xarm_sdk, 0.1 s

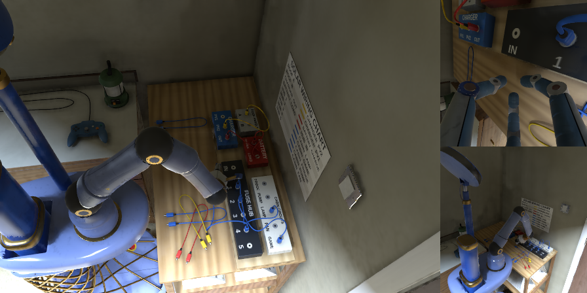R 487 145 866, 11 66 -74, -30 -69 -66, 25, tips 0 -21 147, 18 10 146, -17 10 146. Base. Camera 350 -536 2098, 12 55 -83, 99 -15 4
arm.set_servo_cartesian([487.0, 144.9, 866.0, -138.2, 6.8, -17.3])
arm.set_gripper_position(152)
arm.move_thumb(0.0, -21.0, 147.0)
arm.move_index(18.2, 10.5, 146.4)
arm.move_middle(-17.3, 10.1, 146.4)
base.move(0.0, 0.0, 0.0)

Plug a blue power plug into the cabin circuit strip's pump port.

arm.set_servo_cartesian([483.1, 156.2, 836.9, -134.1, 0.6, -10.7])
arm.move_thumb(0.0, -20.5, 146.8)
arm.move_index(18.0, 10.5, 146.3)
arm.move_middle(-17.3, 10.0, 146.4)
base.move(0.1, 0.0, 0.0)
